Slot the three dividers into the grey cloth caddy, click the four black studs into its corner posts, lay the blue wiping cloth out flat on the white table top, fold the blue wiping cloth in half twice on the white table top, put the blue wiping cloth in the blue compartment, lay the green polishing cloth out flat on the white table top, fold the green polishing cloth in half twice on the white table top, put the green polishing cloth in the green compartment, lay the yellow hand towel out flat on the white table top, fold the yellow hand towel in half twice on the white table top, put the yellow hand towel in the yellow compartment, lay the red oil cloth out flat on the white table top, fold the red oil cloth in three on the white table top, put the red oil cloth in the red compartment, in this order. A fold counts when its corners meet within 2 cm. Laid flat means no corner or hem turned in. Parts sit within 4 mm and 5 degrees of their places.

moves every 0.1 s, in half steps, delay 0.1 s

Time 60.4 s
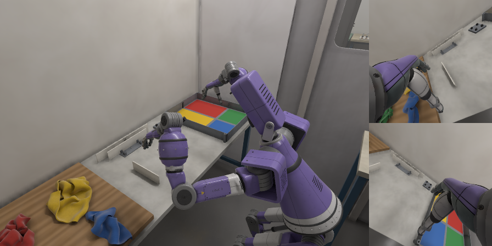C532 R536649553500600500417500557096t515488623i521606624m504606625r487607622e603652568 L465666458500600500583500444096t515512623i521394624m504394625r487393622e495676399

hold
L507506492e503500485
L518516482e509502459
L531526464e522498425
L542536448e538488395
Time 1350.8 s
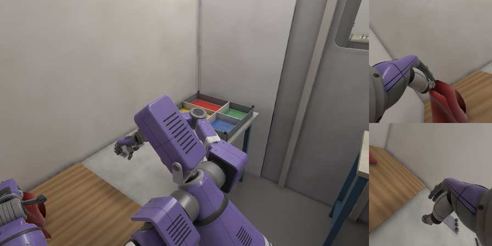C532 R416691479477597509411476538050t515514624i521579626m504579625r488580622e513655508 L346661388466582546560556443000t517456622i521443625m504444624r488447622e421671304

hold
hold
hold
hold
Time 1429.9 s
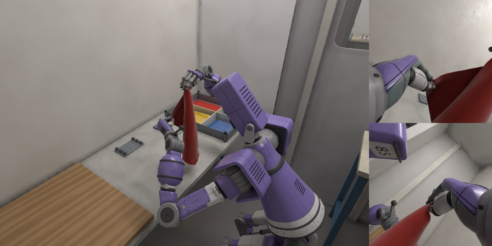C532 R499615513444552436488418444000t515543623i521554625m504550625r487548621e569668560 L478655508531517594589529465000t514460625i520450625m504452625r487453621e482702396

R509508494512514516500 L486484485496500517500
R509510494512516516500 L486484485496498517500e494466475
R511508493510516516500 L486484485496498519500
R511508495510516516500 L489484486494500520500
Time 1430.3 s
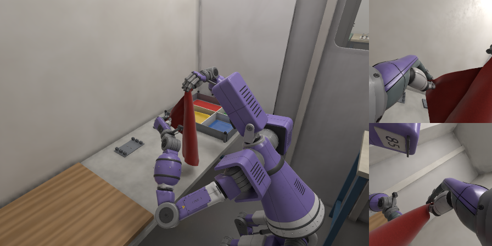C532 R501616512431549448491422438000t515543623i521554625m504550625r487548621e574671563 L474652505528524593585540465000t514460625i520451625m504451625r487453621e480695391

R509508496510516516500 L493482485494500518500
R509506496510516516500 L495482485496500519500
R509506494512516516500 L495482485496500519500
R509506494512516516500 L495482485494498520500
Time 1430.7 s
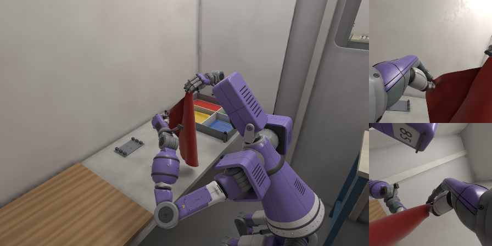C532 R503618512419543461493426433000t515543623i521554625m504550625r487548621e580674565 L472648502523531592578550463000t514460625i520451625m504451625r487453621e480689387

R507508496510516516500e533502511 L497480484496500517500
R507510496510516516500 L497480486496500517500
R509510494510516516500 L497478488496500519500
R507508494510516516500 L498478490494500520500
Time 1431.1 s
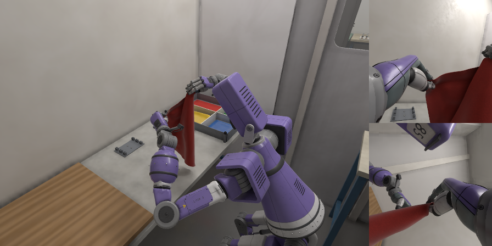C532 R504619512410535475493431428000t515543623i521554625m504550625r487548621e587674567 L471645499518537591571559462000t514460625i520451625m504451625r487453621e480684383

R507510494512516516500 L500480490494500520500
R507510494512516516500 L502480489496498519500
R507508494509516514500 L502480489496498517500
R505506495507512513500 L500482492497500513500
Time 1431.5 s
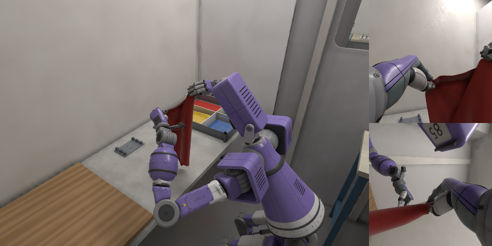C532 R505621511404525489492436424000t515543623i521554625m504550625r487548621e593675568 L471640496512543590562568460000t513460625i520451625m504451625r487453621e480680382

R505504495506508509500 L499486494498500511500
hold
R500502500502502502500 L500498500498500502500
hold
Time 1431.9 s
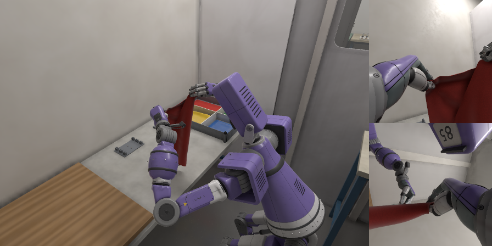C532 R506621510402519496491438422000t515543623i521554625m504550625r487548621e595675569 L471637495508545589556572459000t513460625i520451625m504451625r487453621e480678381

R500500500 L500500500
hold
hold
hold
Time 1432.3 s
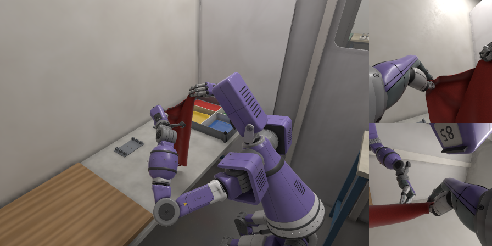C532 R506621510402519497491439421000t515543623i521554625m504550625r487548621e595675569 L471637495508546589556572458000t513460625i520451625m504451625r487453621e479678381

hold
hold
hold
hold
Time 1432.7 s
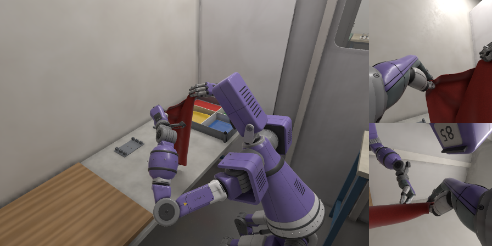C532 R506621510402519497491439421000t515543623i521554625m504550625r487548621e595675569 L471637495508546589556572458000t513460625i520451625m504451625r487453621e479678381

hold
hold
Re508494500
Re528474504
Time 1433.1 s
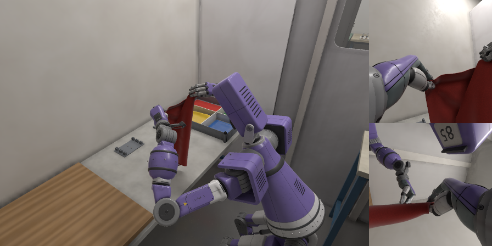C532 R506621510402519497491439421000t515543623i521554625m504550625r487548621e595675569 L471637495508546589556572458000t513460625i520451625m504451625r487453621e479678381

Re544456506
Re546452506
Re544450503
Re539450500
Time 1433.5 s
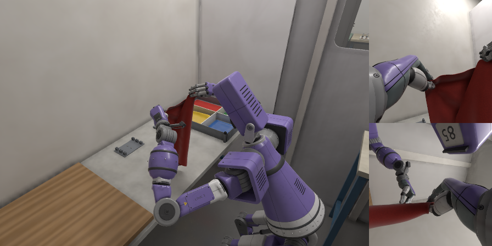C532 R506621510402519497491439421000t515543623i521554625m504550625r487548621e603667570 L471637495508546589556572458000t513460625i520451625m504451625r487453621e480677381

Re536452494
Re531456493
Re529458492
Re527460492
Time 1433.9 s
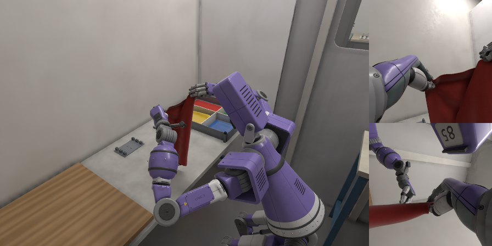C532 R506621510402519497491439421000t515543623i521554625m504550625r487548621e611657569 L471637495508546589556572458000t513460625i520451625m504451625r487453621e480678381

Re523462491
Re520466489
Re513480493
hold
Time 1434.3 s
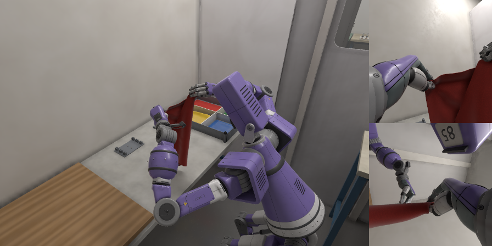C532 R506621510402519497491439421000t515543623i521554625m504550625r487548621e616649567 L471638495508546589556572458000t513460625i520451625m504451625r487453621e480678381

hold
hold
hold
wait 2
R500498500505502505500 L502496500
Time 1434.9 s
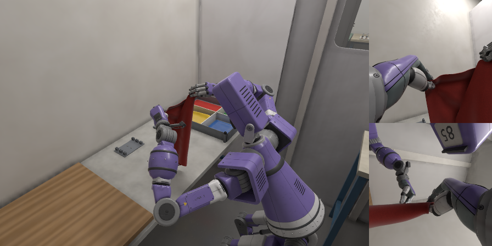C532 R506621510402519497491439421000t515543623i521554625m504550625r487548621e616648567 L471637495508546589556572458000t513460625i520451625m504451625r487453621e480678381

R500494502512504510500 L502494500500500502500
R499492504520504514500 L502490500
R498490502525506519500 L503486497498500502500
R501488504525506521500 L505484497499498504500
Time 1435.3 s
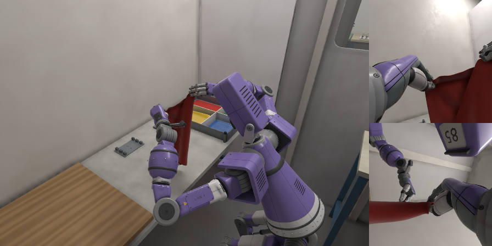C532 R506620511401513500493445417000t515543623i521554625m504550625r487548621e616648567 L471636495507546589555572458000t513460625i520451625m504451625r487453621e479677382

R501490506527506521500 L504484499499498504500
R503488503530506522500 L504484499499500504500
R500488502527506521500 L504484499
R500490502527506521500 L502486500498500502500
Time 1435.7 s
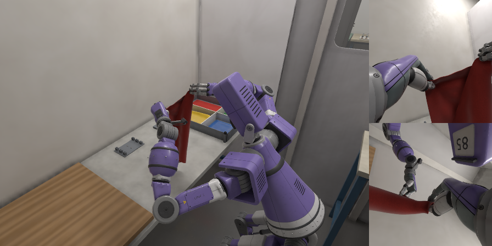C532 R506617512400496506496463407000t515543623i521554625m504550625r487548621e616649567 L472633494506547588553573458000t513460625i520451625m504451625r487453621e479675383

R500492502527506521500 L502486498499498504500
R501490504529508518500 L503486497499498504500
R499490506529510518500 L503486497499500504500
R499490506529510518500 L504486499
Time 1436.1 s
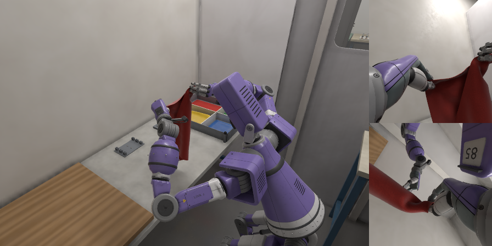C532 R506614512403479508495483402000t515543623i521554625m504550625r487548621e617648566 L472629494504548588552574458000t513460625i520451625m504450626r487453621e478674384

R499494504527510519500 L502486500498500502500
R501492504527510519500 L502486500499498504500
R500492502526510517500 L502486500
R500490502529510518500 L503486497499500504500
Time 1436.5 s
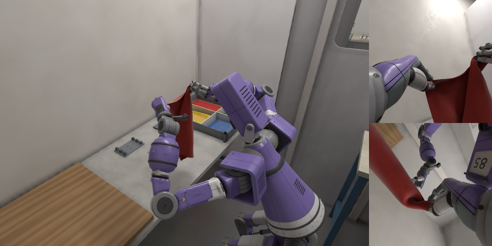C532 R507612514407464509489502401000t515543623i521554625m504550625r487548621e616649567 L473626494502549587550575457000t513460625i520451625m504450626r487453621e477672385

R500492500529508518500 L502486498
R500492502529508518500 L502488498498498502500
R502492502529510518500 L502488498499498504500
R502492502529510518500 L504488499
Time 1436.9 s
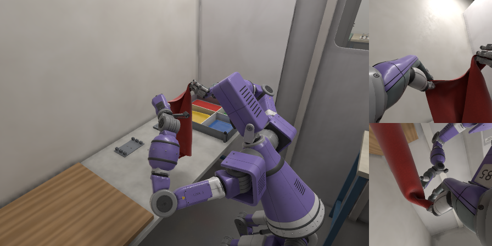C532 R507609514414450506481522404000t515543623i521554625m504550625r487548621e616648567 L473624493500549587549576457000t513460625i520451625m504450626r487453621e477671386

R502494502527510519500 L504488499499500504500
R504494501527510519500 L504488499
R504492499528510516500 L502488500498500502500
R503492497529510518500 L502486498499498504500
